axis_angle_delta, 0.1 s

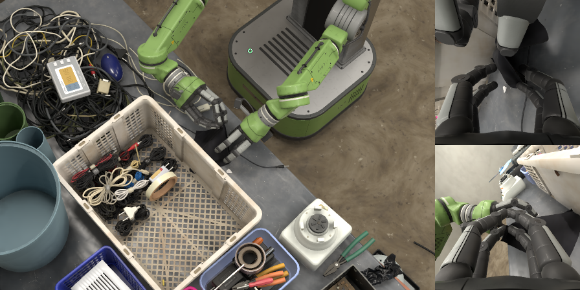R 589 198 109, -9 98 -19, 79 -4 -61, 0, tips 18 -5 147, 18 5 148, -18 7 149, -18 -7 149. L 608 252 37, 74 -19 -65, -67 -31 -67, 36, tips 18 26 147, 18 -26 146, -18 -26 147, -18 26 146. Camera 1145 805 1795, -28 -30 -91, -75 66 1

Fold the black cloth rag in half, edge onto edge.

right position: 0.0 0.0 -0.1; thumb: 0.0 1.6 -0.9; index: 0.0 -2.6 -1.4; middle: 0.0 -2.7 -1.4; ring: 0.0 2.8 -1.5
left position: 0.0 -0.1 -0.2; rotation: -0.40 0.17 0.90 0.2; thumb: 0.0 0.0 0.0; index: 0.0 0.0 0.0; middle: 0.0 0.0 0.0; ring: 0.0 0.5 0.1
